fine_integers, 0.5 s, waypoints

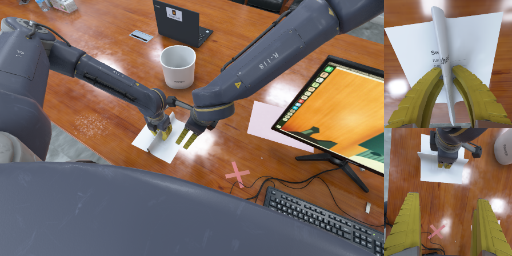R 378 124 194, 19 28 -94, 97 -17 15, 110. L 399 279 10, 0 0 -100, -15 -99 0, 20. Camera 83 22 718, 48 17 -86, 33 -94 0
37782,12417,19372,-22838,-19593,-5126,11012,39917,27867,1026,31325,-2315,56,1973

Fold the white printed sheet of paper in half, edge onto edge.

37793,12399,19371,-22837,-19593,-5126,11020,39904,27874,1725,31328,-2313,39,560
